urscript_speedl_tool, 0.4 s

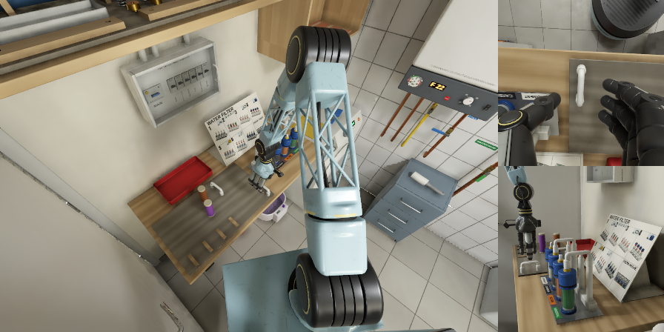R 79 938 642, 0 100 0, -69 0 -72, 66, tips 0 -46 176, 30 43 178, 0 43 178, -30 43 178. Camera 1045, 0 78 62, 100 0 0

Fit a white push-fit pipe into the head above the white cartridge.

speedl(in_tool([-0.002, 0.000, 0.105, 0.00, 0.00, 0.00]), a=5)
rq_move(192)
set_thumb([0.000, 0.035, 0.000])
set_index([0.000, -0.021, 0.000])
set_middle([0.000, -0.034, 0.000])
set_ring([0.000, -0.021, 0.000])
